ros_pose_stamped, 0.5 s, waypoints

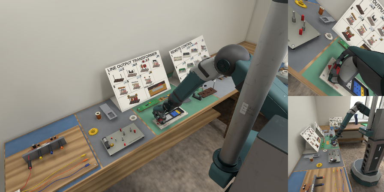R 42 612 23, -5 -6 -100, 7 100 -7, 11, tips 18 27 108, 18 63 108, 6 44 66. Base. Camera -454 69 785, 47 64 -61, 77 -63 -6
pose: {position: {x: 0.0422, y: 0.6121, z: 0.0234}, orientation: {x: -0.035, y: -0.999, z: 0.033, w: 0.025}}
gripper: {position: 0.0113}
thumb: {thumb_x: 0.0179, thumb_y: 0.0272, thumb_z: 0.1076}
index: {index_x: 0.0177, index_y: 0.0634, index_z: 0.1080}
middle: {middle_x: 0.0063, middle_y: 0.0437, middle_z: 0.0661}
base: {forward: 0.0000, left: 0.0000, turn_left: 0.000}

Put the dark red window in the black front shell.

pose: {position: {x: 0.0423, y: 0.6129, z: 0.0221}, orientation: {x: -0.030, y: -0.999, z: 0.001, w: 0.022}}
gripper: {position: 0.0078}
thumb: {thumb_x: 0.0174, thumb_y: 0.0293, thumb_z: 0.1063}
index: {index_x: 0.0181, index_y: 0.0609, index_z: 0.1067}
middle: {middle_x: 0.0063, middle_y: 0.0437, middle_z: 0.0665}
